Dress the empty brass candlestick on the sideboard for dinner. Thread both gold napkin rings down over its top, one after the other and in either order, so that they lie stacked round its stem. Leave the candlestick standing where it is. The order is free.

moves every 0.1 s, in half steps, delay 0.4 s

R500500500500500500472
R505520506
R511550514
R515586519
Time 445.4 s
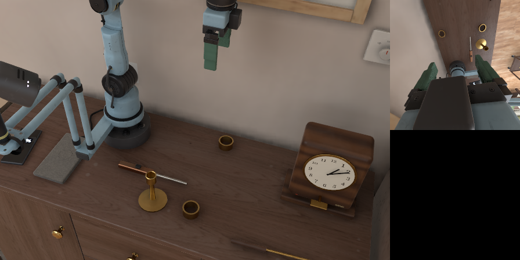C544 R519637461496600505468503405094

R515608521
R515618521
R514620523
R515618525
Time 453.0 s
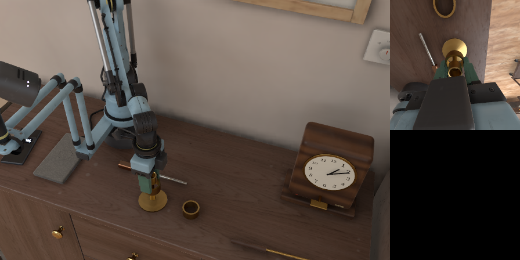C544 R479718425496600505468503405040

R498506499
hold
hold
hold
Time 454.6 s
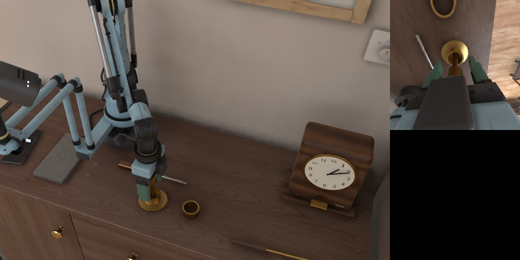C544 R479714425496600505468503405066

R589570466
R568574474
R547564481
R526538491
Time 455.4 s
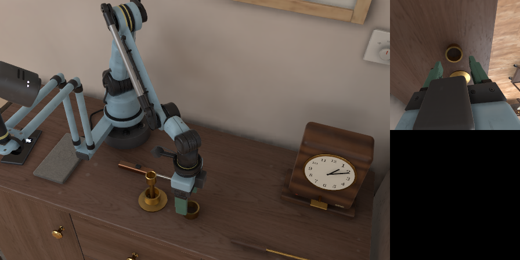C544 R504722416496600505468503405066

R500512500
R500522500
R500524500
R500520500
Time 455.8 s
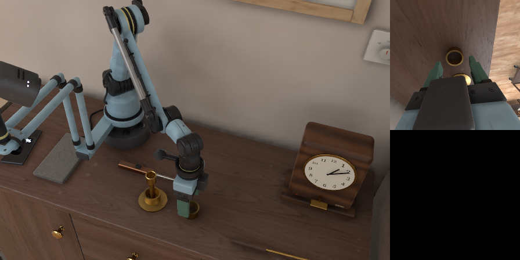C544 R504723416496600505468503405066

R500512500
hold
hold
R500500500500500500464
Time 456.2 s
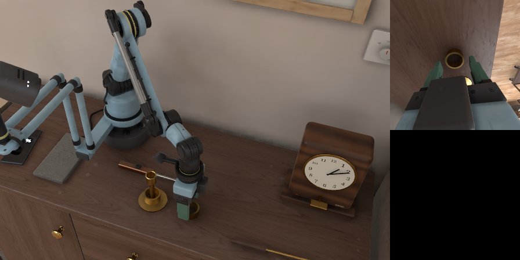C544 R504727416496600505468503405066

hold
hold
hold
hold
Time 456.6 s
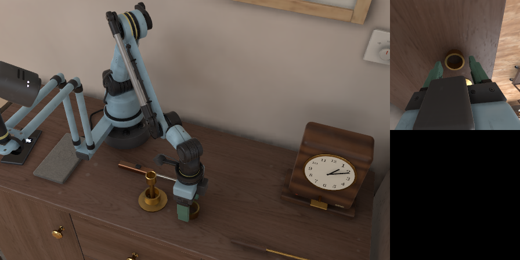C544 R504727416496600505468503405066

hold
hold
hold
R497468503
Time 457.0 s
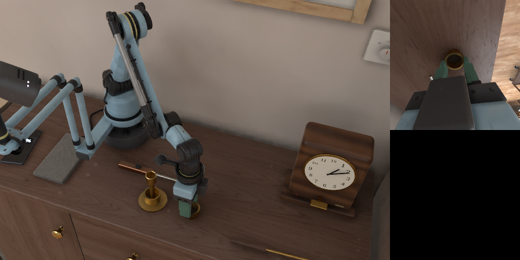C544 R504727416496600505468503405040

R494432507
R483402509
R470394510
R452396515
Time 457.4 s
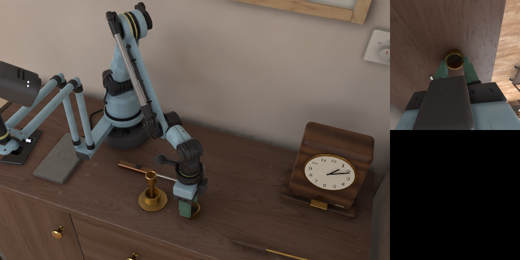C544 R504726416496600505468503405040

R435406522
R416428531
R404450536
R411482532
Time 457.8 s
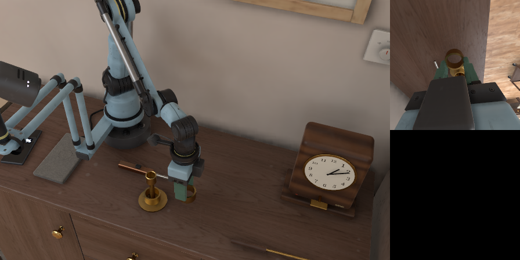C544 R499706418497600505468503405040

R427504526
R458510515
R481506507
hold
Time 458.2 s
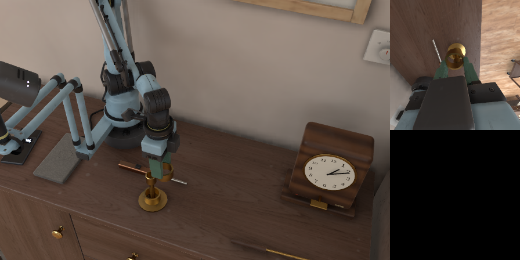C544 R484696424497600505468503405040

hold
hold
R504504495
R504506493
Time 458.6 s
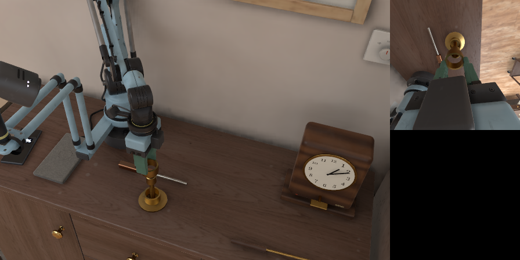C544 R477697426496600505468503405040

R504508493
R501508496
R500516500
R498524499
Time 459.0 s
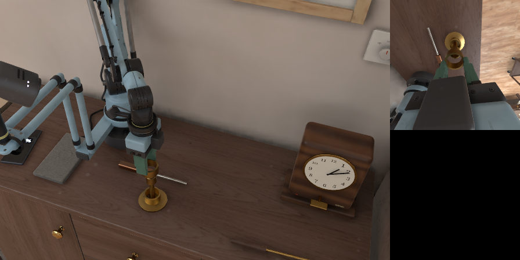C544 R477698426496600505468503405040

R500538500
R501548498
R501556498
R499558498
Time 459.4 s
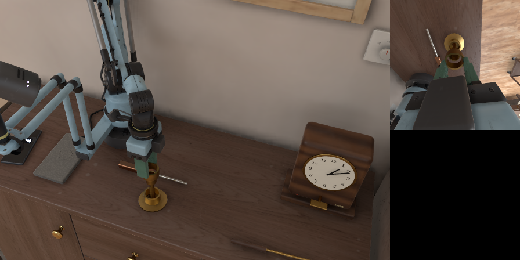C544 R477700425496600505468503405040

R498556499
R499552502
R499538504
R499522502500500500526
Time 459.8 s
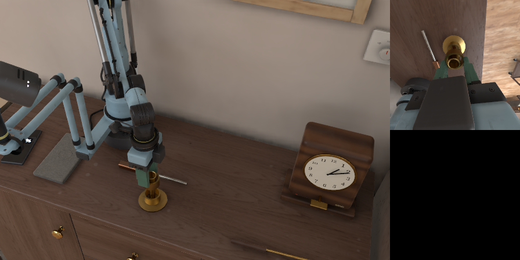C544 R477709425496600505468503405040

hold
R500502500
hold
hold
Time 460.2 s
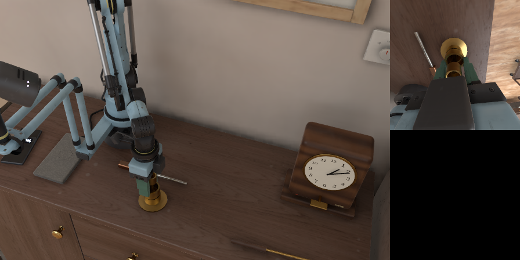C544 R477719425496600505468503405040

hold
hold
hold
R500462500
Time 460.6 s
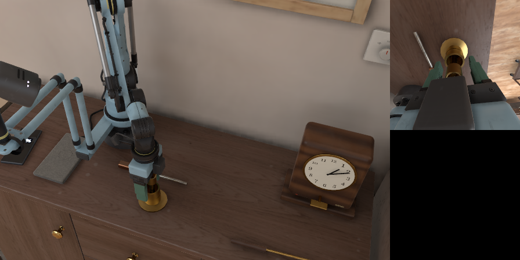C544 R477719425496600505468503405066

R503422503
R511392512
R525386520
R546392535
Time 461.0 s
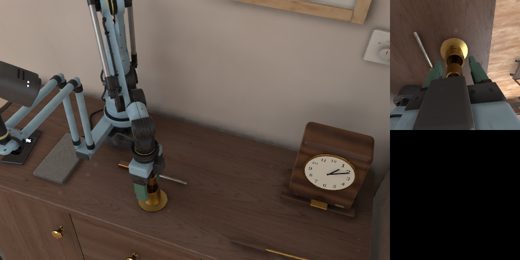C544 R477717425496600505468503405066

R563406548
R564428550
R556448542
R534470525
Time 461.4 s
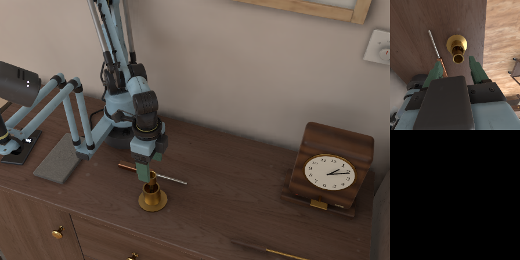C544 R480699428496600505468503405066

R516488511
hold
hold
hold
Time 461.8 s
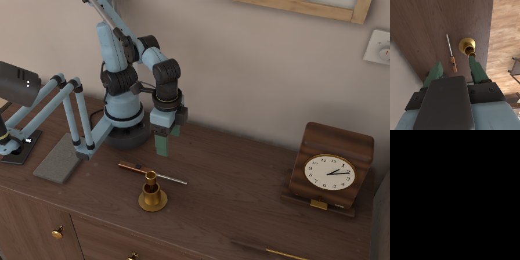C544 R492685437496600504468503405066

hold
hold
hold
hold
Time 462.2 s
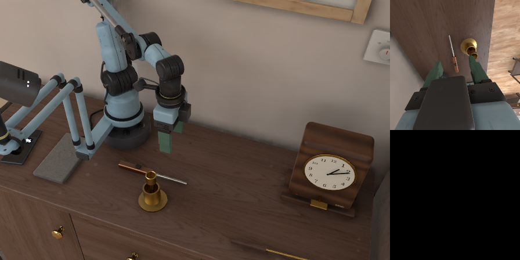C544 R493685437496600505468503405066

hold
hold
hold
hold
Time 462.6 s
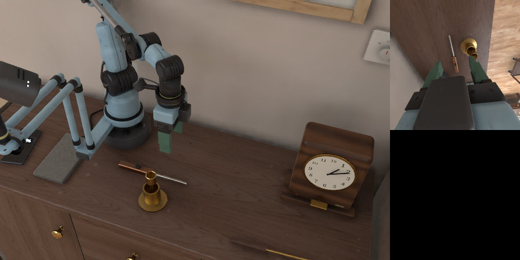C544 R493685437496600505468503405066

hold
hold
hold
hold
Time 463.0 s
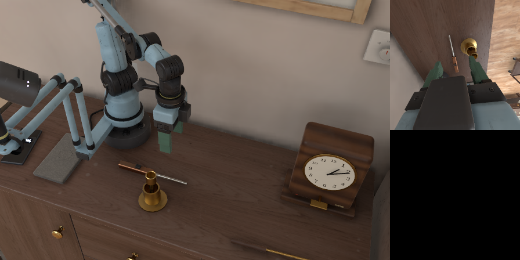C544 R493685437496600505468503405066

hold
hold
hold
hold
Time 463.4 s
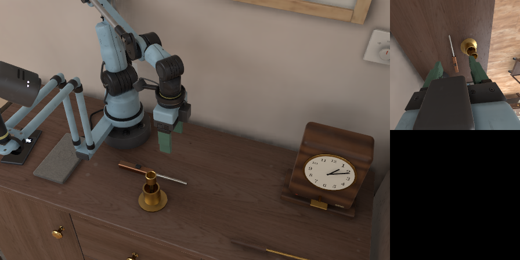C544 R493685437496600505468503405066

done
